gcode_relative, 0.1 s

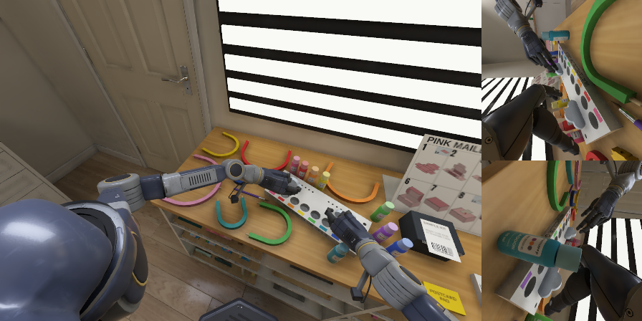R 499 -181 74, 78 -27 -57, 33 94 0, 96, tips 15 -11 123, 24 102 125, 7 105 125, -10 40 66, -21 39 60. L 566 54 90, 76 -23 -60, 26 96 -4, 96, tips 15 11 123, 24 -104 124, 6 -105 125, -10 -40 66, -21 -39 60. Base. Camera 107 32 657, 64 28 -72, 40 -92 0

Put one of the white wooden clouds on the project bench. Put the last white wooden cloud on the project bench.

T2 G91 G1 X0.6 Y-6.1 Z-4.6 A0.3 B-0.6 C-1.2 S96.0
